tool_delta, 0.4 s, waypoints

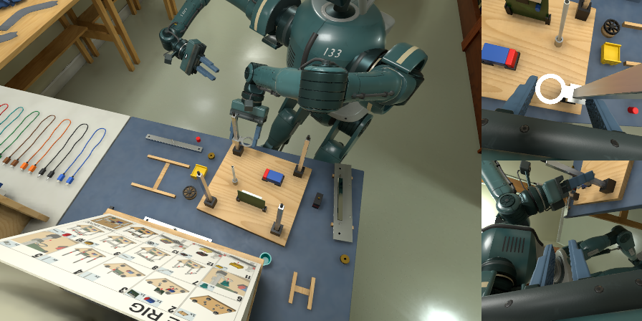R -132 609 722, 75 26 -60, -49 84 -25, 21. L -33 695 498, -24 81 -54, -91 0 41, 70. Base. Camera 805, -5 86 51, 100 6 0

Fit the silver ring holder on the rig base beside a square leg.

R500500500500500500500 L478500531500500500490 B500500500
